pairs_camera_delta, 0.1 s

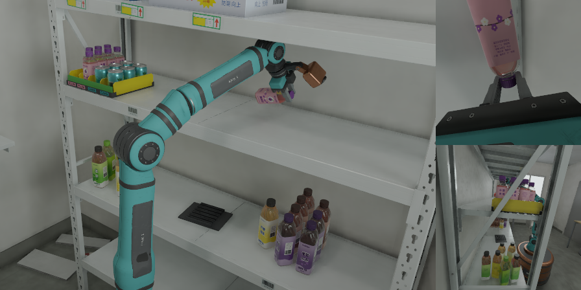R 268 -185 1571, 43 59 68, 41 -80 43, 30. Base. Camera 1043, 5 -92 -40

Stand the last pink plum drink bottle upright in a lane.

position x=-82 y=-19 z=+28 rotation rx=+2.1 ry=-1.8 rz=-0.8 grip=-10
